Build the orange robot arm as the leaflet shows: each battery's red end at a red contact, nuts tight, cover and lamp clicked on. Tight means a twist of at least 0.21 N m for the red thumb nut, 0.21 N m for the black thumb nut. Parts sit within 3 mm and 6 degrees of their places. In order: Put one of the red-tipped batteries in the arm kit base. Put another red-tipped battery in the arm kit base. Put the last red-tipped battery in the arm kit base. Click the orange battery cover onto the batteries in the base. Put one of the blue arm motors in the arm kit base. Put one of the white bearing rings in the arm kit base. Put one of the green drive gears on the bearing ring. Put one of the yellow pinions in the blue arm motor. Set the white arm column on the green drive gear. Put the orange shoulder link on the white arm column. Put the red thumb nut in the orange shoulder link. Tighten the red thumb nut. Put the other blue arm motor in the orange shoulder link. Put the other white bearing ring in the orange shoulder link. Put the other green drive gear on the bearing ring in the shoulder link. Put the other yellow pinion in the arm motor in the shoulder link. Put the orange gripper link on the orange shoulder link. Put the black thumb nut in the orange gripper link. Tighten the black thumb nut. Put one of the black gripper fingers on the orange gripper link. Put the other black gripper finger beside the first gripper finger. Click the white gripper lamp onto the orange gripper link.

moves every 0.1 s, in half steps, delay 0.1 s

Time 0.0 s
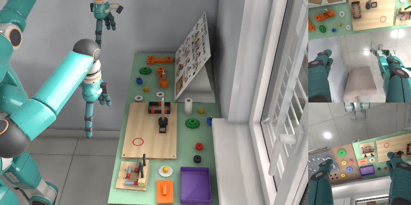C540 R450688457500600500523500597126t500425646i512574647m488574647e412647396 L446679566500600500477500403126t500575645i512426647m488426647e383627606

hold
B501501501
B503505505
B506511509
B509517513
B512522518
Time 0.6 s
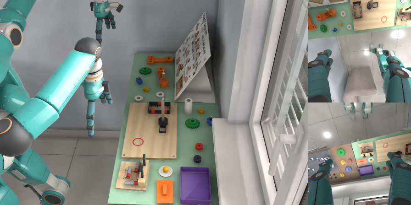C540 R452687460500600500521500598126t500425646i512574647m488574647e415647398 L446678569500600500479500402126t500575645i512426647m488426647e383627609

B515526522
B516530524
B518533527
B519535529
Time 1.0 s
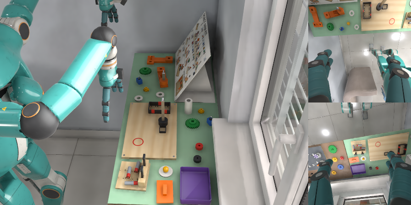C540 R462688476500600500515500599126t500425646i512574647m488574647e428647412 L449679584500600500485500401126t500575645i512426647m488426647e383627621

B520536530
B520537530
B519537530
B519536529
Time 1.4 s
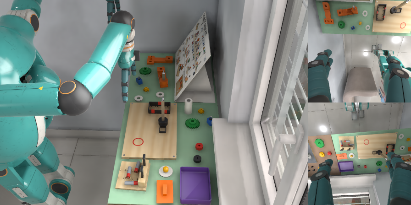C540 R473688501500600500506500600126t500425646i512574647m488574647e445647434 L451679607500600500494500400126t500575645i512426647m488426647e382627637

B518533527
B516530525
B514527523
B513523519
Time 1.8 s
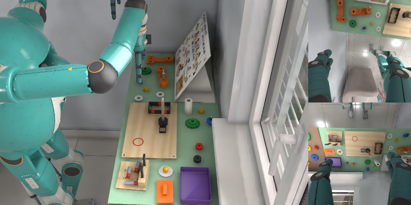C540 R482688524500600500498500600126t500425646i512574647m488574647e459647455 L450679629500600500502500400126t500575645i512426647m488426647e379627653

B510518515
B507512511
B504507506
hold
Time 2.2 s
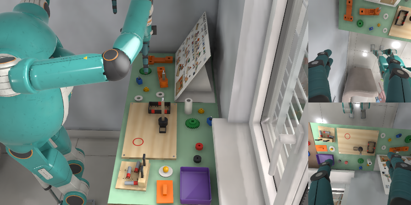C540 R486688538500600500493500600126t500425646i512574647m488574647e467647468 L449679641500600500507500400126t500575645i512426647m488426647e377627661

hold
hold
hold
hold
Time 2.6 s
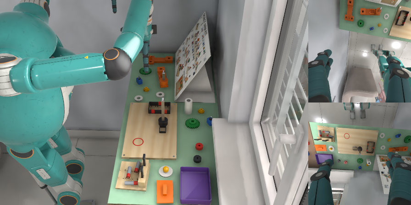C540 R486688539500600500493500600126t500425646i512574647m488574647e467647469 L449679641500600500507500400126t500575645i512426647m488426647e377627662

hold
R502516500500500502500e512530503 L502514500500500502500e514540516
R504540500500500504500e528572505 L504536498499500506500e548636543
R504560500499500506500e540598506 L508552499e568684545
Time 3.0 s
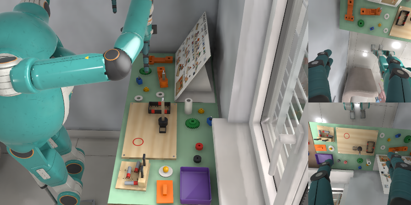C540 R486688539500600500493500600126t500425646i512574647m488574647e468649469 L449680641500600500507500400126t500575645i512426647m488426647e378629663

R504550502e540592506 L508550503e553664528
R498530500500500496500e533574508 L498534502500500496500e529610511
R494516497501500494500e529560511 L492520499e513568505
R494496499501500494500e517526508 L492502499502500496500e502526502
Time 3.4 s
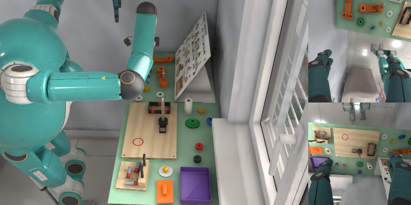C540 R486701539497600500493500600126t500425646i512574647m488574647e476670470 L450691641498600499507499400126t500575645i512426647m488426647e389663670

R498490500 L496496500e498502500
Le496490500
R500506500
hold
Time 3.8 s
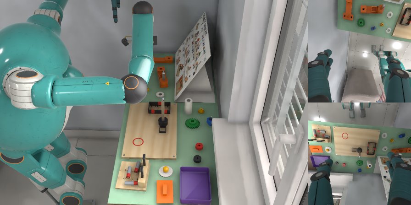C540 R486699539500600501493499600126t500425646i512574647m488574647e478672471 L449691641500600500507500400126t500575645i512426647m488426647e389666670

hold
hold
L502502498498498500500
L506506499496496500500e504508500
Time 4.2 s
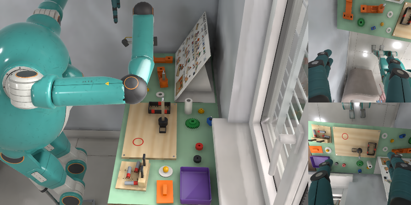C540 R486700539500600500493500600126t500425646i512574647m488574647e478673471 L449691641500600500507500400126t500575645i512426647m488426647e389666670

L512512497496492500500e510514501
L517516494496490500500e512514501
L519516492494488499500e514514501
L521520488494486499500e518516500
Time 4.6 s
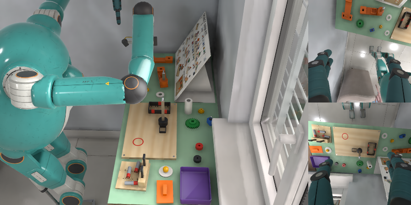C540 R486700539500600500493500600126t500425646i512574647m488574647e478673471 L452693640500600497513497401126t500575645i512426647m488426647e390668670

Re502506502 L528524485494484501500e524520499
L532526481492484501500e530524497
L537524478492484501500e530522497
L537530472492482501500e537520494
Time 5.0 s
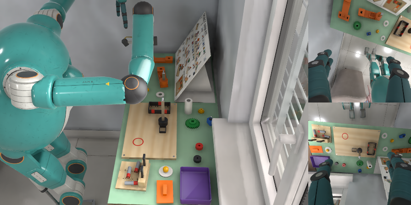C540 R486699539500600500493500600126t500425646i512574647m488574647e478673471 L458698637500600491525492403126t500575645i512426647m488426647e395672670

L542528468492482501500e541522492
L544526464494482503500
L545526459496482504500
L545524455498482504500e548506487
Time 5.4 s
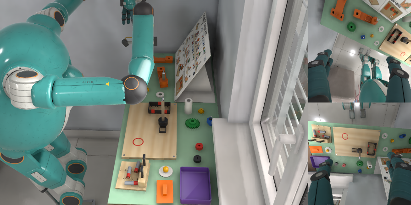C540 R486700539500600500493500600126t500425646i512574647m488574647e478673471 L467704629499599487538488408126t500575645i512426647m488426647e405676668

L543522452498484504500e550500483
L541518452500486502500e550498481
L542518450502486502500e552494479
L539516452504486502500e553488477
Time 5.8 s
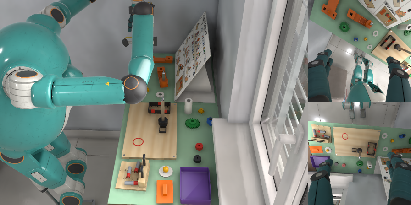C540 R486700539500600500493500600126t500425646i512574647m488574647e478673471 L476709619498599486549489413126t500575645i512426647m488426647e416676664

L537510454506486501500e549484477
L533508457508486501500e545480477
L528508463508488499500e539478478
L525504469508490499500e532478479
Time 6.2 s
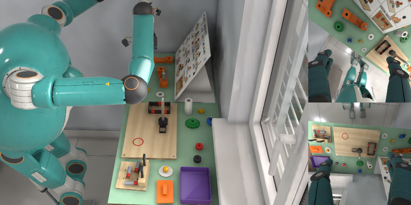C540 R486700539500600500493500600126t500425646i512574647m488574647e478673471 L484711609497600491558494419126t500575645i512426647m488426647e427673659

L523502472508490499500e530478479
L519502476508492499500e526478481
L514502479506492499500e520484486
L514498485504494496500e515484488
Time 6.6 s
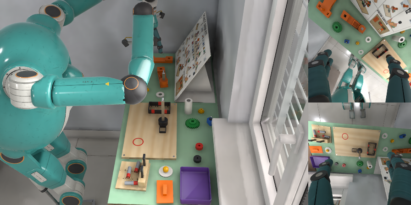C540 R486700539500600500493500600126t500425646i512574647m488574647e478673471 L489712604498600497563499422126t500575645i512426647m488426647e434669655

L509500491504496496500e511488491
L507498495504496498500e507492495
L502502496502498500500e504496496
hold
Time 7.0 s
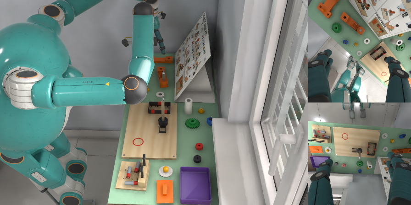C540 R486700539500600500493500600126t500425646i512574647m488574647e478673471 L491712602500600500566500425126t500575645i512426647m488426647e437666653

hold
hold
R496524477t500507500i500493500m500493500e499496468 L468500503
R493548453500502500500t500512500i500488500m500488500e495494431 L437502505
R489564436t500511500i500489500m500489500e489490410 L423500504
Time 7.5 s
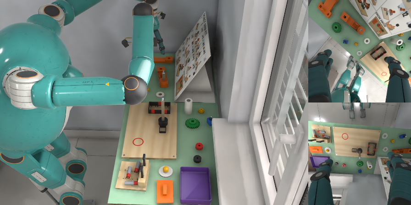C540 R486702537500600500493500600126t500427646i512572647m488572647e478673469 L488712602500600500566500425126t500575645i512426647m488426647e436665654

R485570430500502500500t500509499i500490499m500490499e484482406 L427500502
R486576426t500507500i500489500m500489500e480494409 L441502502
R488572428500504500500t500506500i500489500m500489500e476518419 L460502502
R487574432t500506500i500488500m500488500e474534427 L478500500
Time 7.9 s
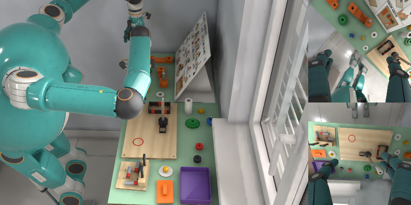C540 R483717522500600500494500600100t500440646i512557647m488557647e475671449 L473712603501600500566500425126t500575645i512426647m488426647e425662660

R485578432500504502500t500507500i500489500m500489500e469538430
R485576430500504500500t500507500i500496500m500496500e465536430
R484576428500504500500t500508500i500496500m500496500e459532429
R484574428500504500500t500508500e455538433
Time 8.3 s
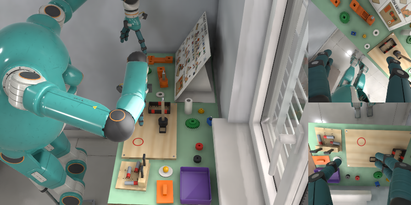C540 R480733507500600500498500600080t500448646i512545647m488545647e468678433 L471712603500600500566500425126t500575645i512426647m488426647e424661660

R485572430500504500500t500501500i500496500m500496500e450534436
R485574430t500510499i500487499m500487499
R489570432500502500500t500503500i500499500m500499500
R488564438500502500500t500506500i500497500m500497500
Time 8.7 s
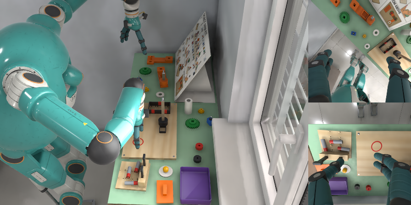C540 R477749492500600501500499600068t500454646i512540647m488540647e458685420 L471712603500600500566500425126t500575645i512426647m488426647e424661660

R487554448500502500500t500498500i500506500m500506500
R490542459
R493530471t500498500
R498516484
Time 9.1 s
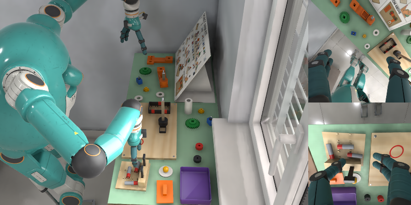C540 R475761480500600501501499600066t500457646i512541647m488541647e450688411 L471712603500600500566500425126t500575645i512426647m488426647e424661660

hold
hold
hold
hold
R500516498500502500500
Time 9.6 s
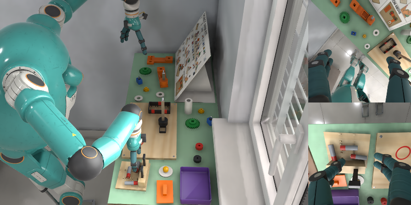C540 R474763478500600501501499600068t500457646i512542646m488542646e448688410 L471712603500600500566500425126t500575645i512426647m488426647e424661660

R500530496
R500532496
R500524498
R500518500
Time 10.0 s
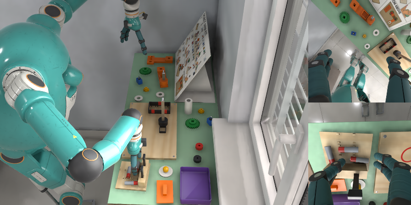C540 R474769478500600501502499600068t500457646i512542646m488542646e448690410 L471712603500600500566500425126t500575645i512426647m488426647e424662660

R500514500
R500510500
R500506500
R500504500
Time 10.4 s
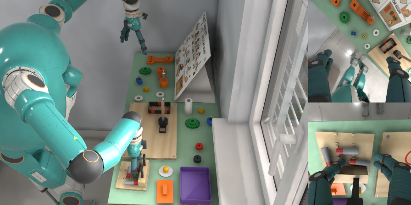C540 R474771478500600501502499600068t500457646i512542646m488542646e448692411 L471712603500600500566500425126t500575645i512426647m488426647e424661660

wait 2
Rt500508500i500491500m500491500
Rt500512500i500488500m500488500
Rt500512500i500488500m500488500
Rt500512500i500495500m500495500
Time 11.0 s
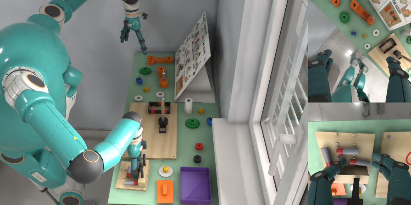C540 R474772477500600500502500600058t500461646i512536646m488536646e448692411 L471712603500600500566500425126t500575645i512426647m488426647e424661660

Rt500505500i500501500m500495500
Rt500501500i500499500m500499500
Rt500503499i500496500m500496500
Rt500507498i500494499m500494499
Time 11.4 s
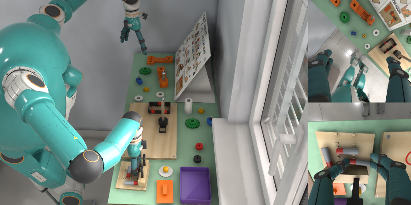C540 R474771478500600500502500600048t500467646i512533647m488531647e448692411 L471712603500600500566500425126t500575645i512426647m488426647e424662660

Rt500510498i500493499m500492499
Rt500509498m500493498
Ri500493499m500491498
hold
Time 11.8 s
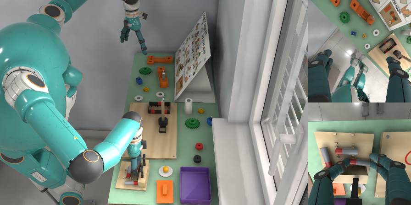C540 R474771478500600501502499600045t500469645i512531647m488531647e448692411 L471712603500600500566500425126t500575645i512426647m488426647e424662660

Rm500490498
hold
hold
R500484502
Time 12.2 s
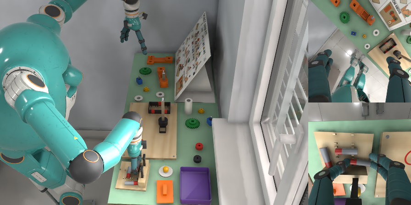C540 R474772478500600501502499600043t500470645i512528646m488531647e448692411 L471712603500600500566500425126t500575645i512426647m488426647e424661660

R499468514
R501466544
R500472576500496500500
R498482598502494500500
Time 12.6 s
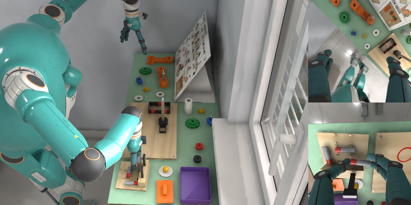C540 R474767482500600501502499600041t500470645i512525646m488531647e450692413 L471712603500600500566500425126t500575645i512426647m488426647e424661660

R496490608502494500500
R498496610502492500500e556526593
R500496611502492498500
R498500612502492498500
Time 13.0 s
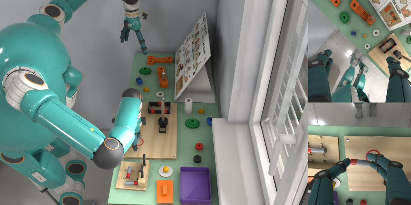C540 R474764504500600502497498600041t500470645i512525646m488531647e462698430 L471712603500600500566500425126t500575645i512426647m488426647e424662660

R496500614502492500500
R496500610502492500500
R498500608502492498500
R497498606502492498500
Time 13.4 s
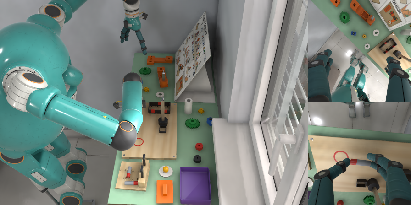C540 R473764529500600503491497600041t500470645i512525646m488531647e469702453 L471712603500600500566500425126t500575645i512426647m488426647e424662660

R495496604502492500500
R496500590
R498508574502496498500
R500516554
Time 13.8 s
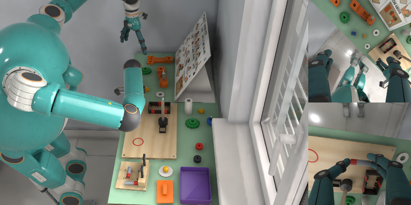C540 R472764551499600503486497599041t500470645i512525646m488531647e471703474 L471712603500600500566500425126t500575645i512426647m488426647e424662660

R500520534 L500500500
R500512516
R502504504
hold
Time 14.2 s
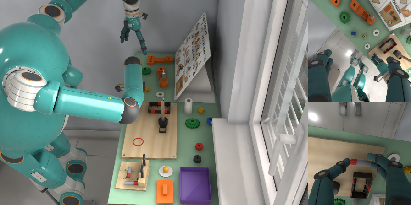C540 R472767559500600504485496599041t500470645i512525646m488531647e470705482 L471712603500600500566500425126t500575645i512426647m488426647e424662660

hold
hold
R498508500
R498516500
R498518500
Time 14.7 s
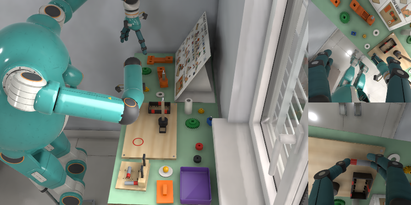C540 R472768559500600504485496599041t500470645i512525646m488531647e469705482 L471712603500600500566500425126t500575645i512426647m488426647e424662660

R500514498
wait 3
R500502500
Rt500503500m500494499
Rt500501500m500499500
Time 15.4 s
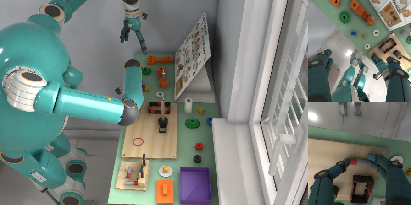C540 R472770559501600504485496599041t500470645i512525646m488532647e469707482 L471712603500600500566500425126t500575645i512426647m488426647e424662660

Rt500498500i500502500m500501500
Rt500497500i500503500m500502500
Rt500495500i500505500m500503500
Rm500503500
Rt500495500
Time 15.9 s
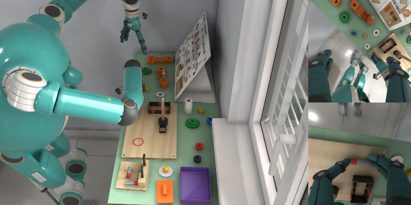C540 R472770559501600504485496599047t500468645i512528646m488535647e469707482 L471712603500600500566500425126t500575645i512426647m488426647e424662660

Rm500499500
Rm500499500
Rt500497501
R502494500502510500500
R502484498500528500500
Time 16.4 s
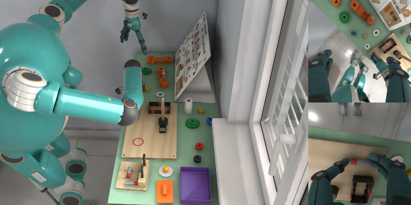C540 R472770559501600504486496599051t500464645i512530646m488535647e469707482 L471712603500600500566500425126t500575645i512426647m488426647e424662660

R502478500500550500500t500501500i500503500e502496502
R500482502498570500500i500504501e499502506
R500486502498580502500e495510508
R500490500498584502500
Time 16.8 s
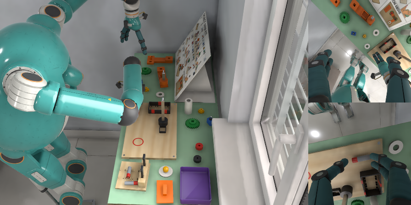C540 R472767559502600503528497596053t500464645i512533646m488535647e469707482 L471712603500600500566500425126t500575645i512426647m488426647e424662660

R502490498498584500500i500502500
R500492500500586500500
R502492500500586502500i500501500
R502492498498584502500
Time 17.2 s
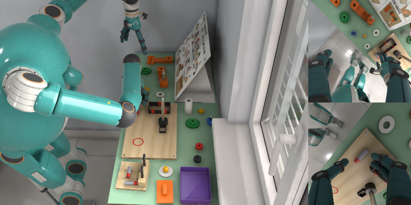C540 R472764559502600501579498561054t500464645i512535647m488535647e467710484 L471712603500600500566500425126t500575645i512426647m488426647e424662660

R502492498498576502500
R502492498500568502500
R504494496500556500500e494508501
R504494498500542500500e502496498
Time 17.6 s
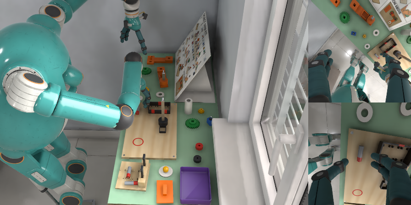C540 R473763558500600499599500510054t500464645i512535647m488535647e464715485 L471712603500600500566500425126t500575645i512426647m488426647e424662660

R502496498500526500500
hold
R500498500
hold
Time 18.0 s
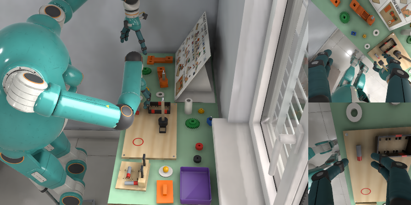C540 R473762558500600499600500494054t500464645i512535647m488535647e464714485 L471712603500600500566500425126t500575645i512426647m488426647e424662660

hold
hold
R500518500500498500500t500508500i500492500m500491499
R500534498502496500500t500512500i500488500m500488499
R500536498t500511500i500488500m500488500
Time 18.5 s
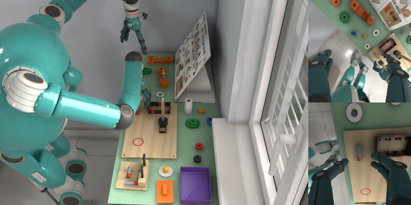C540 R473763558500600499600500495051t500466645i512533647m488534647e464715485 L471712603500600500566500425126t500575645i512426647m488426647e424662660

R500528500t500507499i500495499m500495499
R500520502t500502500i500498500m500498500
R500514500t500505499i500495499m500496499
R500510500t500514495i500488497m500489497
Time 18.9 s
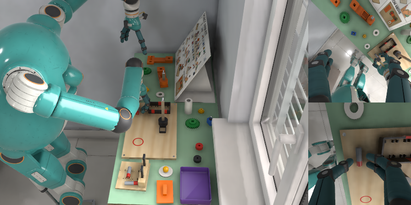C540 R473769558500600500600500496030t500476645i512523646m488523646e462717484 L471712603500600500566500425126t500575645i512426647m488426647e424662660

R500508500t500502500i500498500m500499500
Rt500496502i500503501m500502501e504494500
hold
Rt500494502i500506502m500504502
